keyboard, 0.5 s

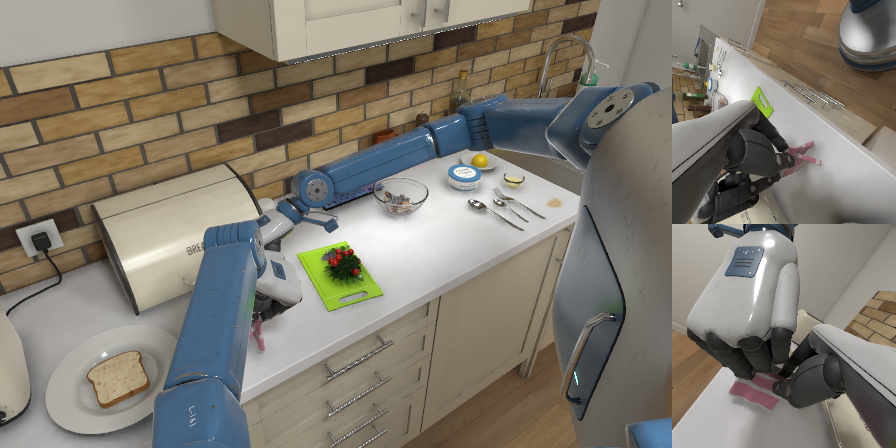R -209 736 778, -23 93 -28, -83 -33 -44, 0, tips 23 54 177, 24 75 179, 9 64 89, -15 61 79, -31 59 72. L -178 737 721, -48 84 25, -83 -34 -45, 0, tips 22 -59 178, 24 -81 180, 9 -64 89, -14 -62 79, -32 -60 72. Camera 1765, -1 58 82, 100 2 0

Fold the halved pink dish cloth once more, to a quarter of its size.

L> d1 f1
